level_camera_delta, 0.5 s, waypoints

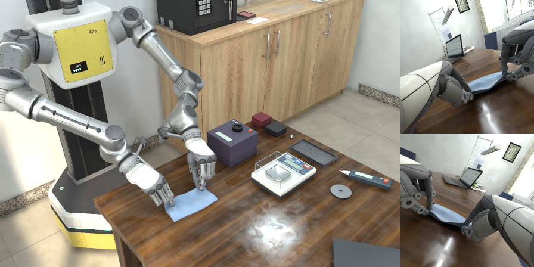R -113 783 823, 42 90 -8, 59 -34 -73, 0, tips 17 43 133, 18 59 134, 7 48 68, -11 46 60. L -22 784 897, -1 90 -43, -60 34 72, 0, tips 17 -44 134, 18 -59 135, 7 -48 68, -11 -46 61. Camera 1555, -2 55 84, 100 3 0

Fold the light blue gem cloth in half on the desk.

R523503458500500500500t500506498i501494498m500499501r500500500 L522502458500500499501t501494498i500507498m500501503r500501502
